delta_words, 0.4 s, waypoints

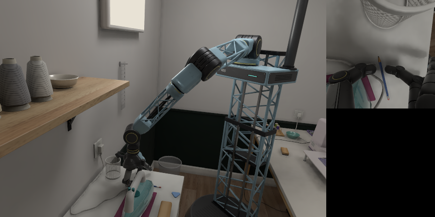R -111 724 1019, 3 100 6, 43 -7 90, 20, tips 0 -23 158, 30 125 157, 0 20 160, -30 124 158. Camera 734, 2 30 95, 100 -6 0

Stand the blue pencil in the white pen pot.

R left 2 down 1 away 1 tipnear 1 cw 1 tipleft 1 open 1t500500500i500500500m500499500r500502499
